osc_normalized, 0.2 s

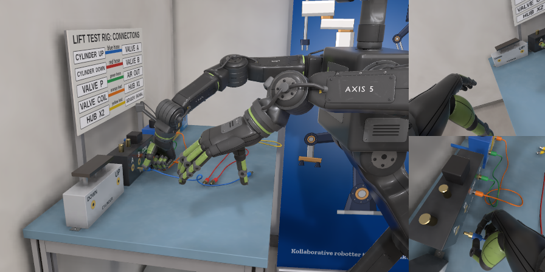R 638 -79 40, 48 28 -83, -23 -88 -42, 1, tips 18 36 106, 20 59 108, 7 45 63, -11 43 56, -22 42 50. L 434 341 204, 13 -21 -97, -99 0 -14, 96, tips 15 12 123, 21 -106 124, 4 -106 125, -13 -107 122, -28 -104 102. Base. Camera 449 1017 487, 1 -96 -29, -100 -1 0

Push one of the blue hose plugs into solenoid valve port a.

[0.021, -0.003, 0.005, 0.005, 0.022, -0.005, 0.99, 0.000, 0.000, 0.000, 0.000, 0.000, 0.000, 0.000, 0.000, 0.000, 0.000, 0.000, 0.000, 0.000, 0.000, 0.000, 0.000, 0.000, 0.000, 0.000, 0.000, 0.000, -1.00, 0.000, 0.000, 0.000, 0.000, 0.000, 0.000, 0.000, 0.000, 0.000, 0.000, 0.000, 0.000, 0.000, 0.000, 0.000, 0.000, 0.000, 0.000]
